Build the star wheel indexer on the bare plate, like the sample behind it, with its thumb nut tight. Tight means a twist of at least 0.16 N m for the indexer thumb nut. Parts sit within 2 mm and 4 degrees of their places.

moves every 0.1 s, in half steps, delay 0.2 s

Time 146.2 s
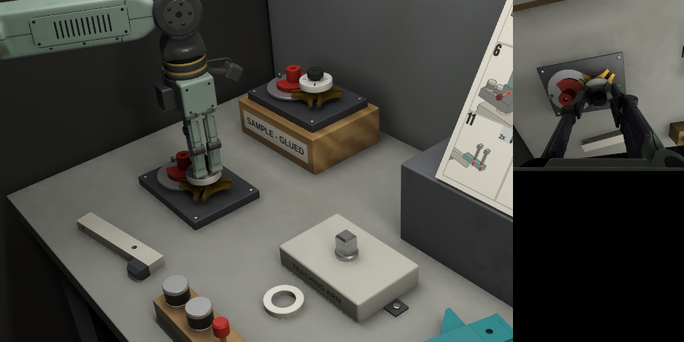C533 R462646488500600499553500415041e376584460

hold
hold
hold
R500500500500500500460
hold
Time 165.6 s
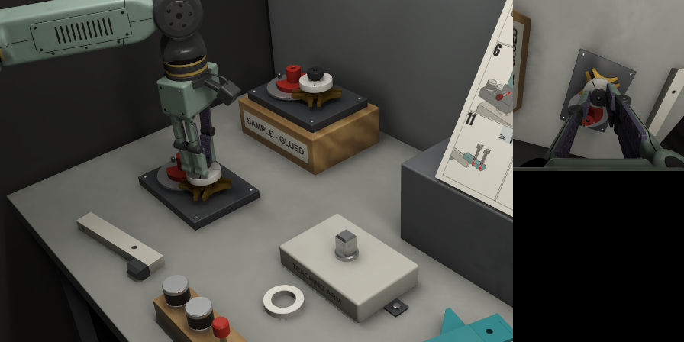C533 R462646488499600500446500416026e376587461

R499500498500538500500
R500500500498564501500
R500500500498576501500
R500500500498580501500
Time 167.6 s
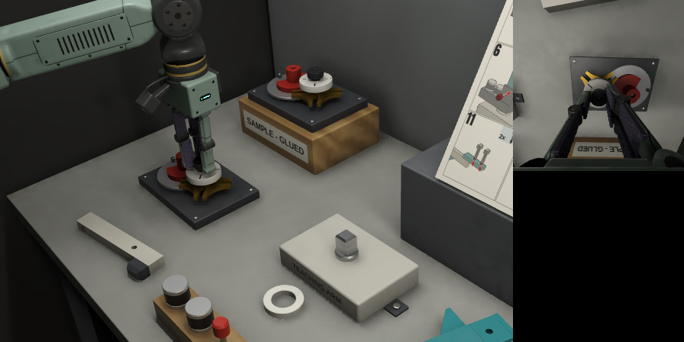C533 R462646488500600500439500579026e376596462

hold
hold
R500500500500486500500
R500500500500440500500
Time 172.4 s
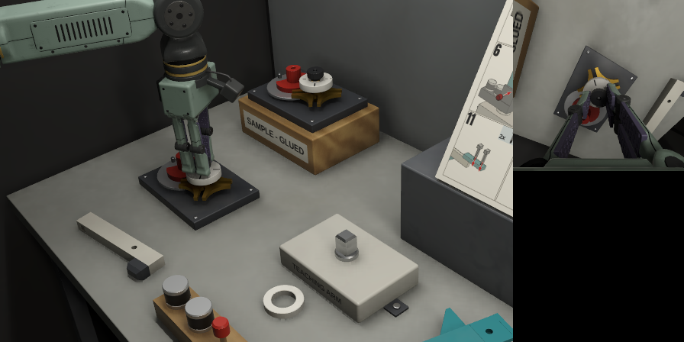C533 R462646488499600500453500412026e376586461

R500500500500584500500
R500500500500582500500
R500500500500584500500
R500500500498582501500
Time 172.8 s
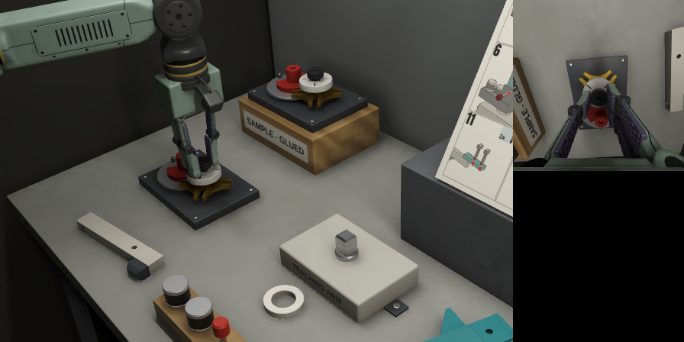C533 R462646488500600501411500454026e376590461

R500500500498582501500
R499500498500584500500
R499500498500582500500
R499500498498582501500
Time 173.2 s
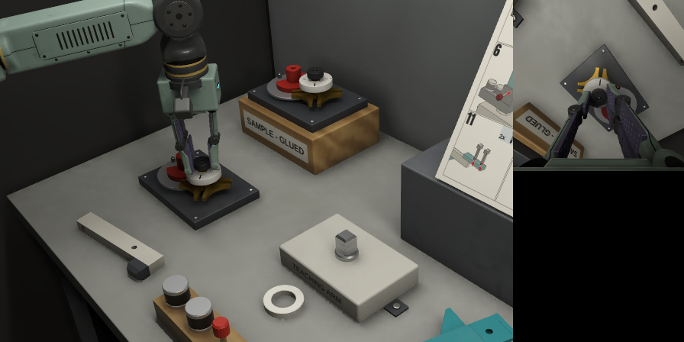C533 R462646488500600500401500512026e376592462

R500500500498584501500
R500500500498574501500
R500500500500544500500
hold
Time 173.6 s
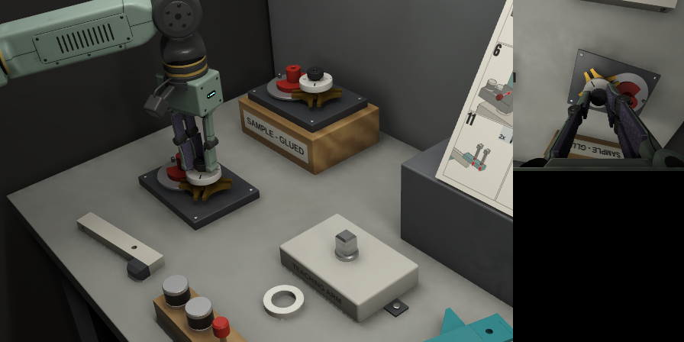C533 R462646488500600500425500566026e376595462

hold
R500500500500500500515
hold
hold
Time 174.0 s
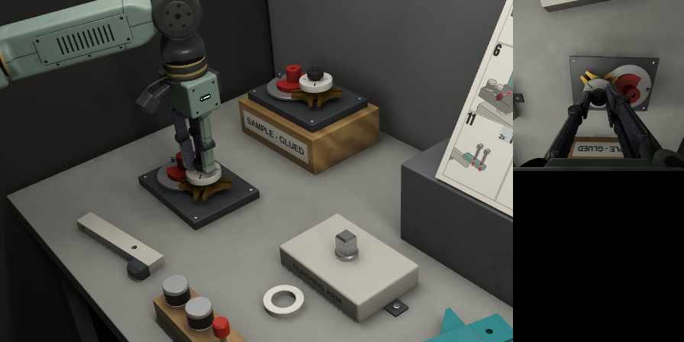C533 R462646488500600500439500579026e376596462

hold
hold
hold
R500500500500486500500
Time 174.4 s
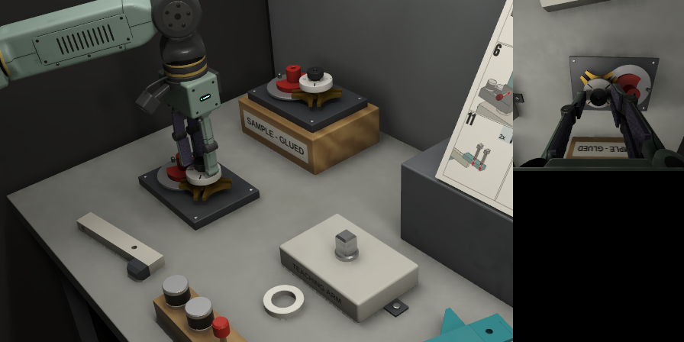C533 R462646488500600500439500579041e376596462

R500500500500440500500
R500500500500398500500
R500500500500378500500
R497500500500376500500
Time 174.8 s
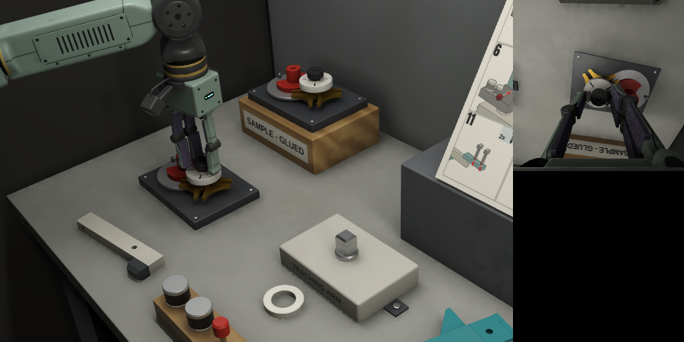C533 R462646488500600500420500560041e376595462

R497500500500376500500
R500498500500374500500
R500498500501374502500
R500500500501376502500
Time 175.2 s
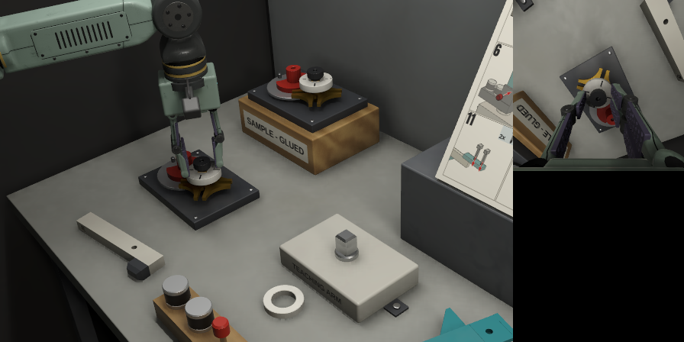C533 R462646488500600500403500474041e376591462

R500500500502374499500
R500500500502376499500
R498500501500374500500
R500500500500376500500
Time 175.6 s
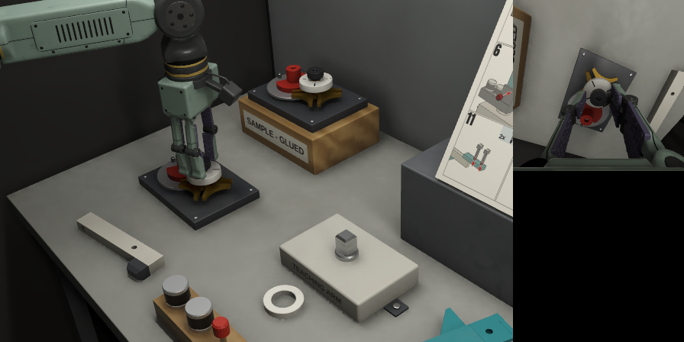C533 R462646488499600501459500409041e377586461

R500500500500376500500
R500500500500392500500
R500500500500436500500
hold
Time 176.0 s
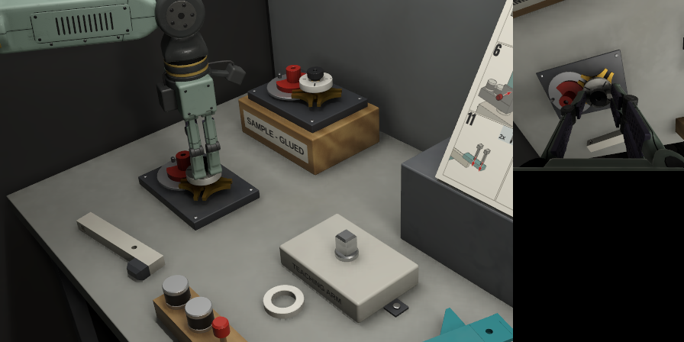C533 R462646488499600500546500411041e377580459

hold
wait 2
R500500500500500500460
hold
hold
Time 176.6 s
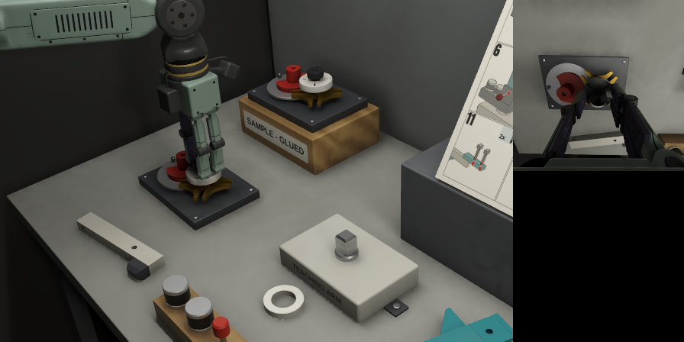C533 R462646488499600499561500421041e378579459

hold
hold
hold
hold
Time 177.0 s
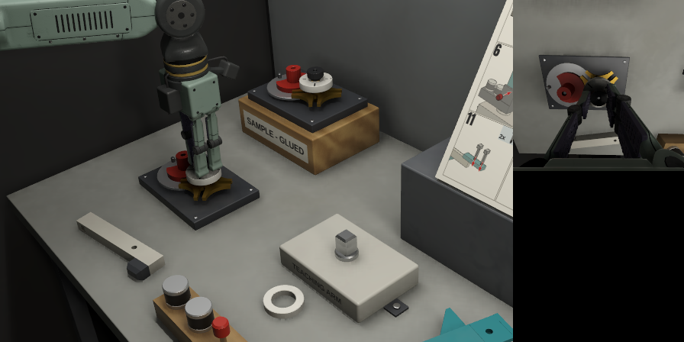C533 R462646488499600499561500421027e378579459

hold
hold
hold
hold
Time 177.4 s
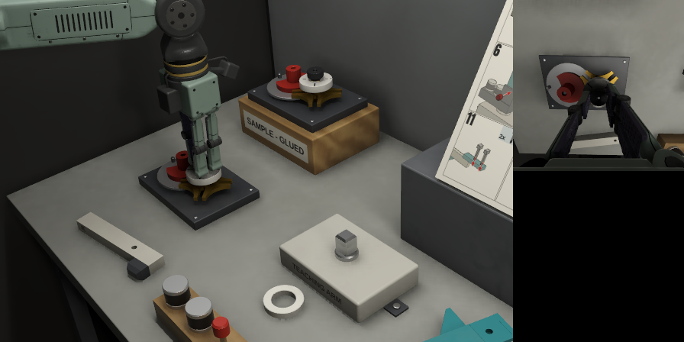C533 R462646488499600499561500421026e378579459

hold
R500500500500510500500
R500500500500540500500
R500500500500568500500
R501500502500580500500
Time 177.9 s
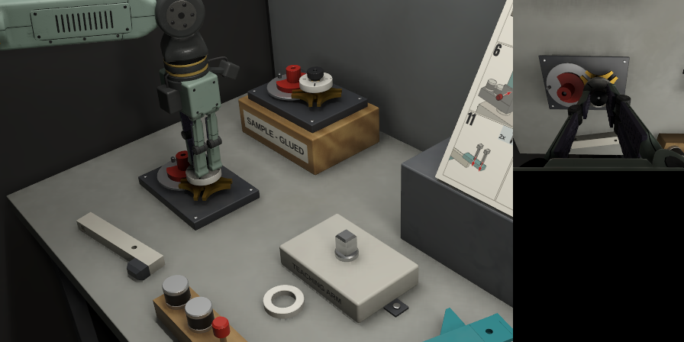C533 R462646488499600500559500419026e378579459

R501500502500582500500
R500500500500584500500
R500500500500582500500
R500500500500582500500
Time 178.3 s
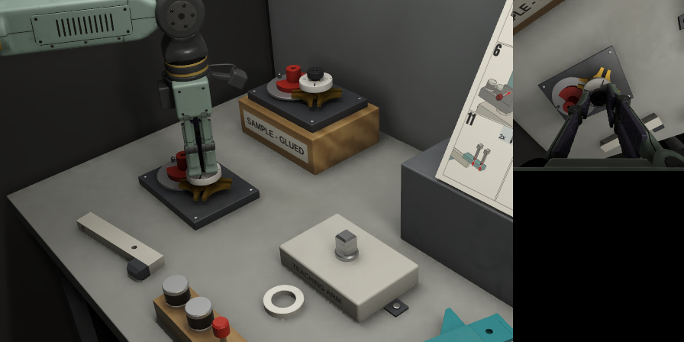C533 R462646488498600500509500400026e377582460

R500500500500582500500
R500500500499584498500
R500500500498582501500
R500500500498582501500
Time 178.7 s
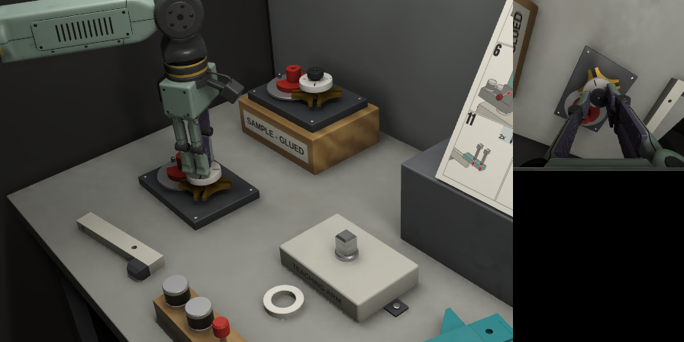C533 R462646488499600501452500412026e376586461

R500500500500582500500
R500500500500584500500
R500500500498584501500
R500500500498582501500
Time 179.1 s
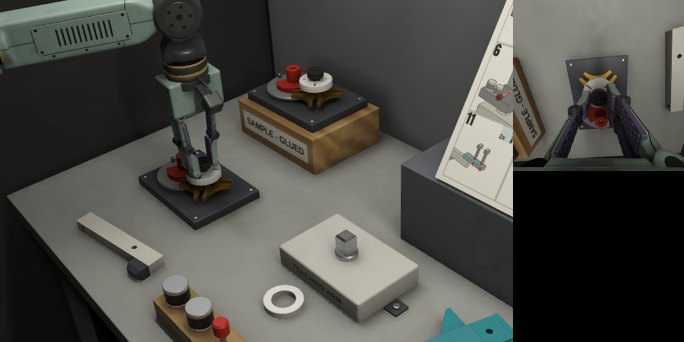C533 R462647488500600501411500454026e376589461

R500500500500496500500
hold
hold
hold
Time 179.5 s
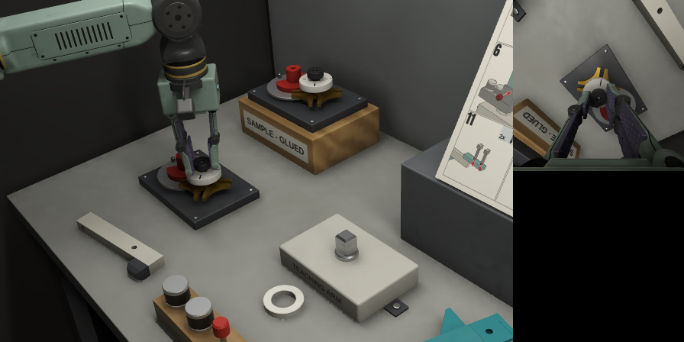C533 R462647488500600501400500491026e376591461

hold
R500500500500500500515
hold
hold
hold
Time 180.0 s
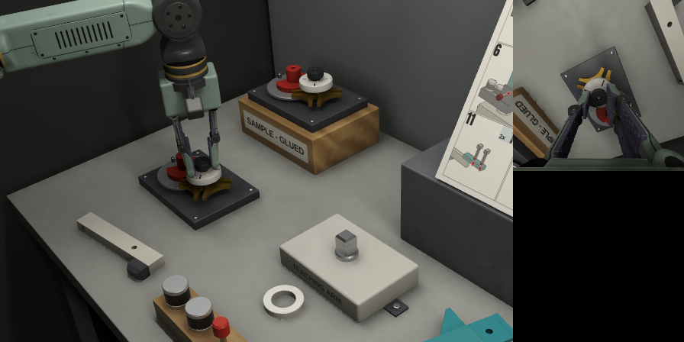C533 R462647488500600501402500482026e376590461

hold
hold
hold
R500500500500486500500
R500500500500444500500
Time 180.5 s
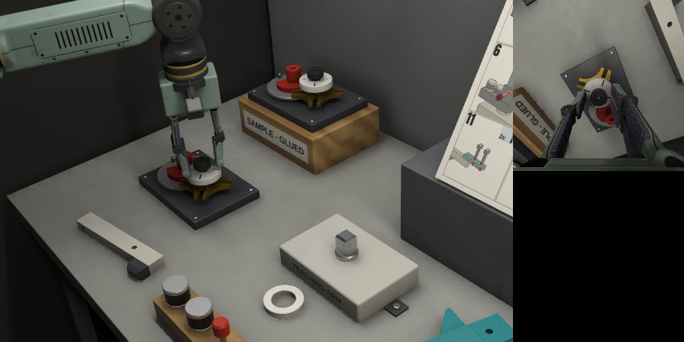C533 R462647488500600501402500482041e376590461

R500500500500406500500
R500500500500388500500
R500498500500384500500
R499498498500398500500
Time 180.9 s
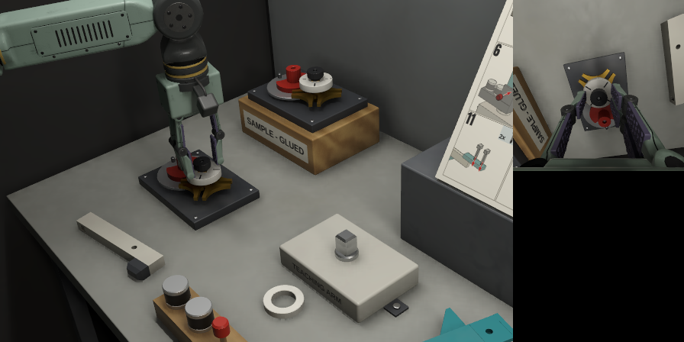C533 R462647488499600501414500448041e376589461

R499500498501438502500
hold
hold
hold
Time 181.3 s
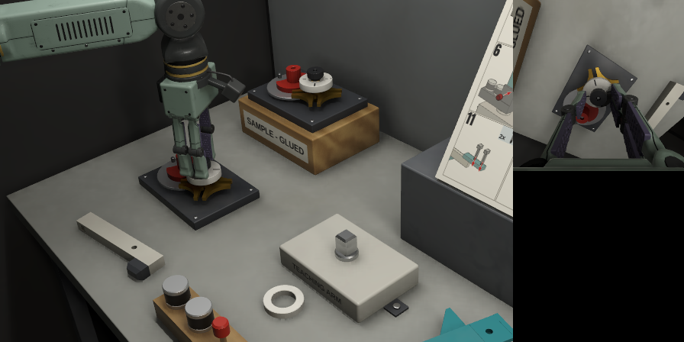C533 R462646488498600501466500406041e377584460

hold
R501500502499500498460
hold
hold
hold
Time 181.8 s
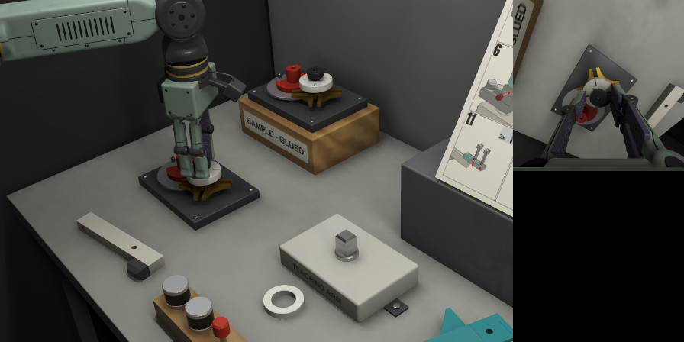C533 R462646488498600501467500406040e377585460

hold
hold
hold
hold
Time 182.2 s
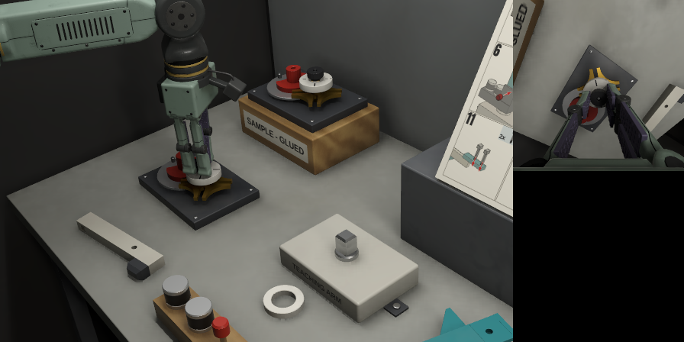C533 R462646488499600500467500406026e377585460

hold
hold
hold
hold
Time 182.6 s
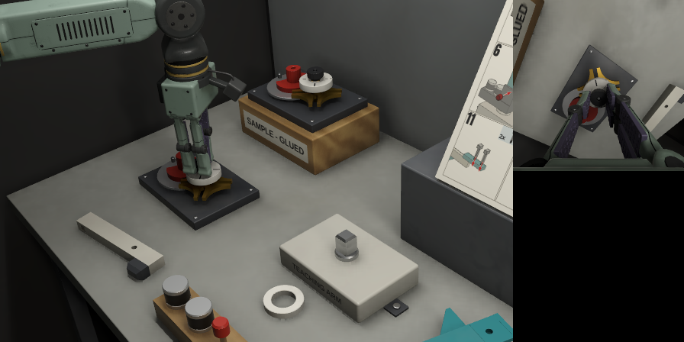C533 R462646488499600500467500406026e377585460

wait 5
R500500500500504500500
R500500500500512500500
R500500500500520500500
R500500500500522500500
R500500500502524499500
R500500500502520499500
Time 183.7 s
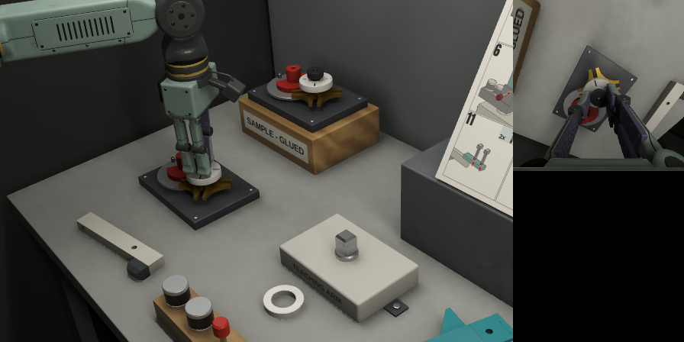C533 R462646488499600500461500408026e377585461

R500500500500514500500
R500500500500510500500
R500500500502510499500
R500500500502510499500
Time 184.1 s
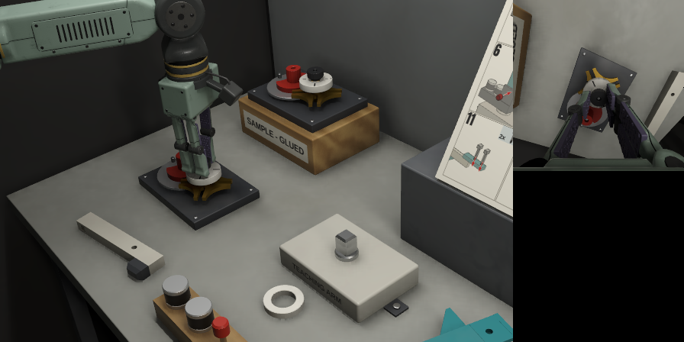C533 R462646488499600501449500414026e377586461

R500500500500510500500
R500500500500508500500
R500500500502508499500
R500500500500500500500
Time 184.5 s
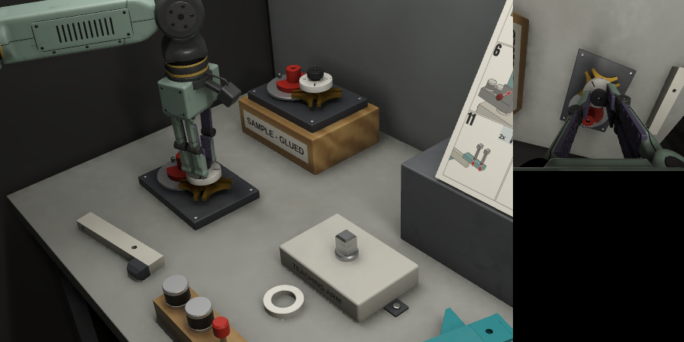C533 R462646488499600501444500417026e377586461

hold
hold
hold
hold
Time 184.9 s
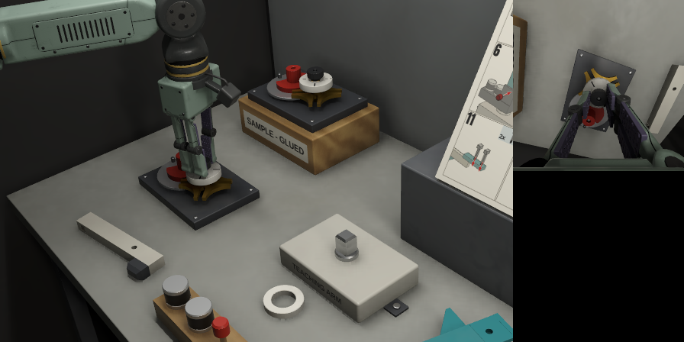C533 R462646488499600501443500418026e377586461

R500500500500500500515
hold
hold
hold
hold
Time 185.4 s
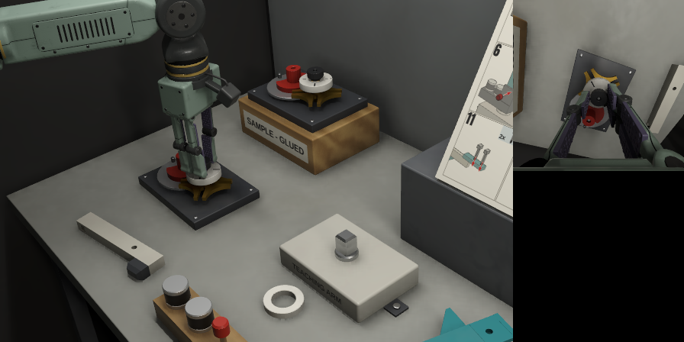C533 R462646488499600500443499418032e377586461

hold
hold
R500500500500490500500
R500500500500464500500
R500500500500446500500
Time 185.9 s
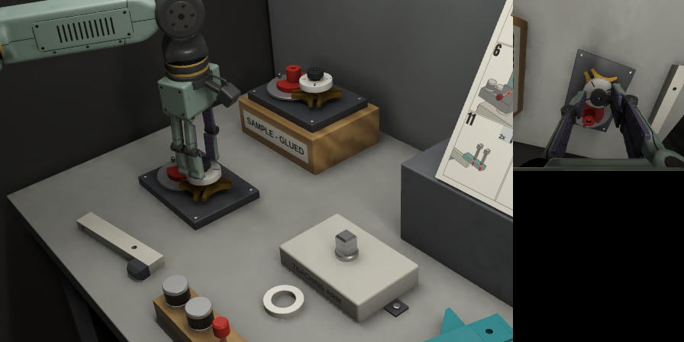C533 R462646488499600500444500417041e377586461

R499498498500460500500
hold
R500500500
hold
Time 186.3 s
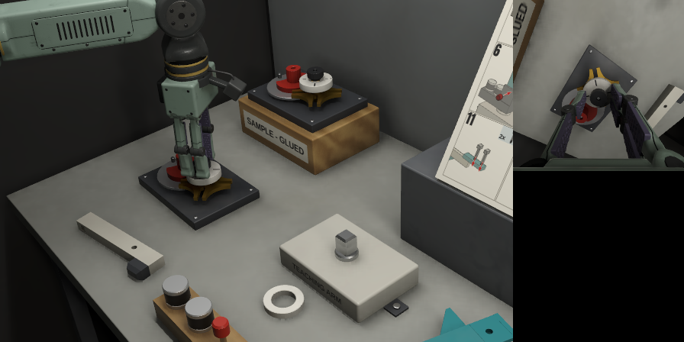C533 R462646488498600500468500405041e377585460

hold
R500500500500500500460
hold
hold
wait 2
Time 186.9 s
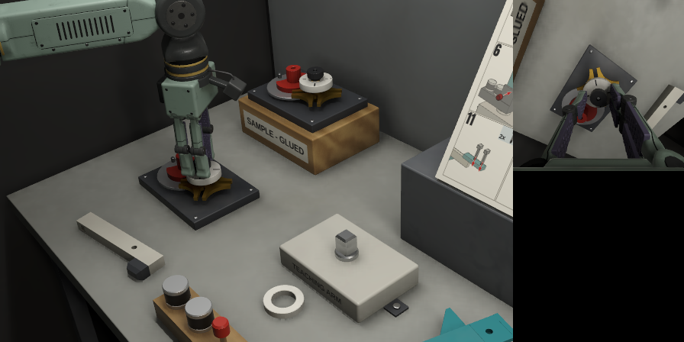C533 R462646488499600500468500405035e377584460

hold
hold
hold
hold
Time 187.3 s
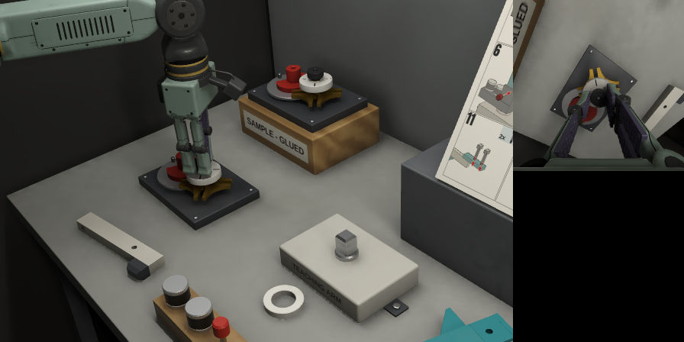C533 R462646488499600500468500405026e377584460

hold
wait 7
R500500500500504500500
R500500500500512500500
R500500500500520500500
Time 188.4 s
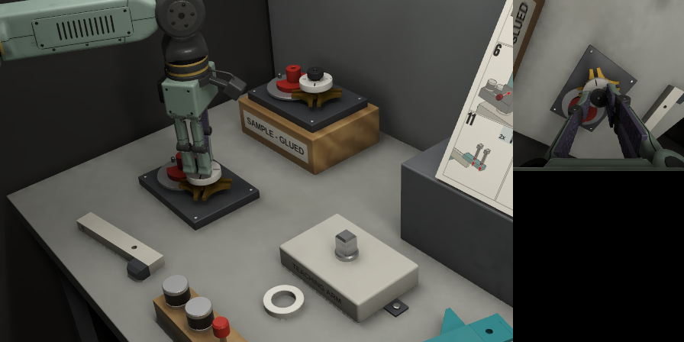C533 R462646488499600500468500405026e377584460

R500500500500522500500
R500500500500498500500
hold
hold
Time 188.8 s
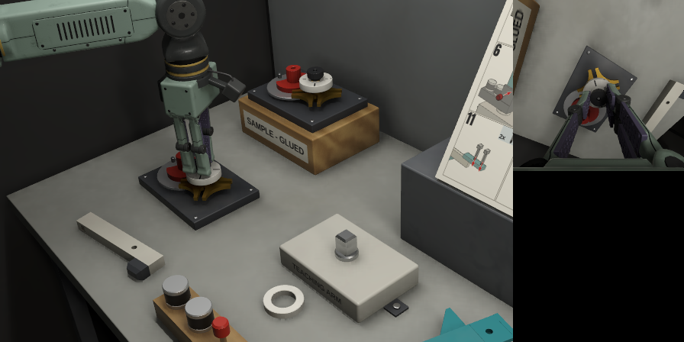C533 R462646488499600500460499408026e377585461

hold
hold
R500500500500498500515
hold
hold
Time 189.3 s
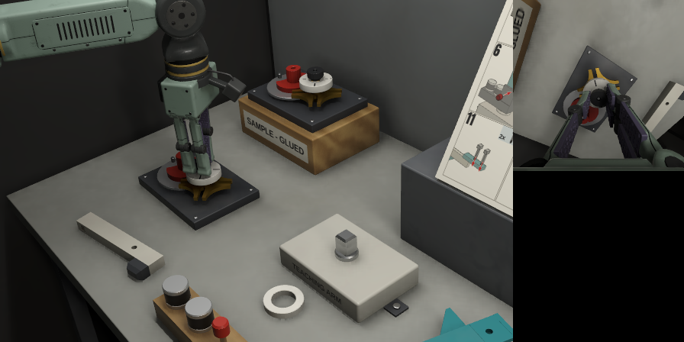C533 R462646488499600500463499407026e377585461

hold
hold
hold
R500486500
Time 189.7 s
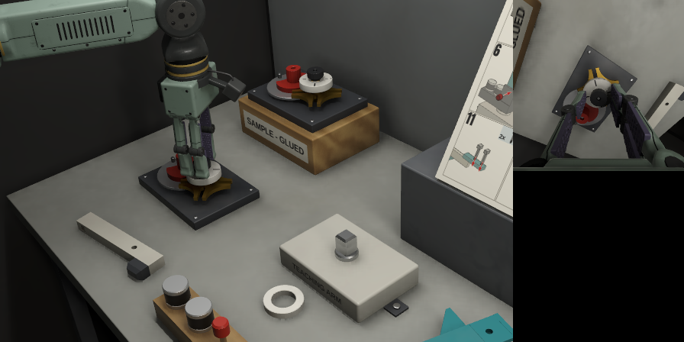C533 R462646488499600500464499407041e377585461

R500468500
R500450500
R499440496
R497434487
R493438477
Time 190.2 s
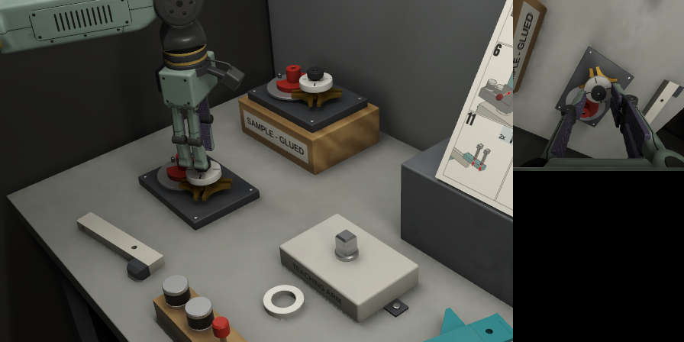C533 R462641488499600500464500407041e377582460

R487440466
R483446459
R484454453
R483460449
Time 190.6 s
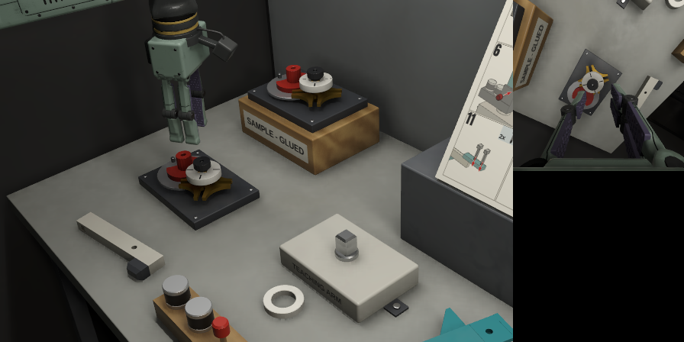C533 R461627484499600500464500407041e376576457

R483466446
R481468440
R477474439
R477480439
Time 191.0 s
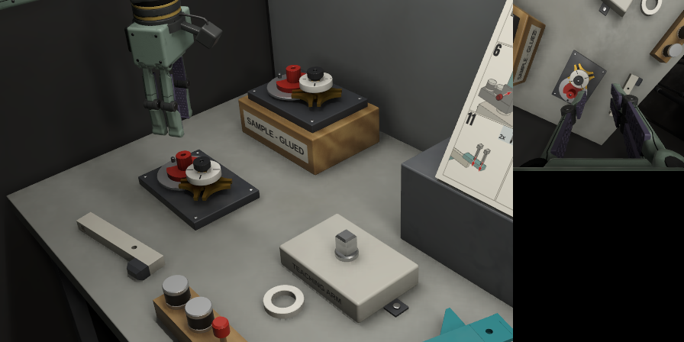C533 R457619473499600501464500407041e371571453

R481488450
R487492464
R493498480
hold
